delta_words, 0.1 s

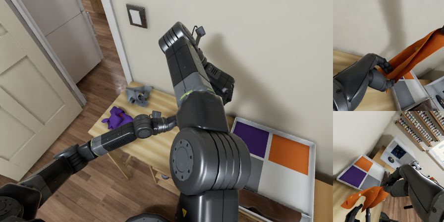R 140 441 350, 16 98 -8, 86 -18 -48, 0, tips 16 41 125, 25 51 126, 7 46 125, -10 43 56, -22 41 51. L 99 626 360, 85 31 -42, -44 0 -90, 23, tips 15 -28 124, 24 -65 126, 6 -66 125, -10 -40 66, -22 -39 60. Base. Camera 1613, -4 81 58, 100 5 0

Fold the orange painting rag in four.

R right 0t500514495i498493498m499494497r500500500l501499501 L open 1t500500500i500500500m500500500r500500500l500500500 B500500500
